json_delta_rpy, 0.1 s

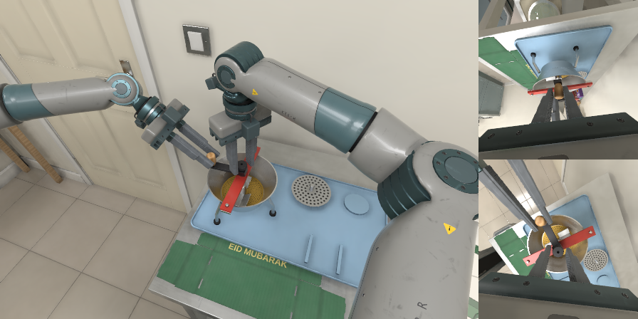R 619 -27 185, 1 0 -100, 81 -58 1, 38. L 617 57 179, -1 -78 -62, 100 -1 0, 26. Base. Camera 223 -172 666, 63 24 -74, 34 -94 -2

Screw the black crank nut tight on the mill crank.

{"right": {"position": {"x": -0.4, "y": 0.0, "z": -0.4}, "rotation": {"roll": 0.0, "pitch": 0.0, "yaw": -5.9}}}
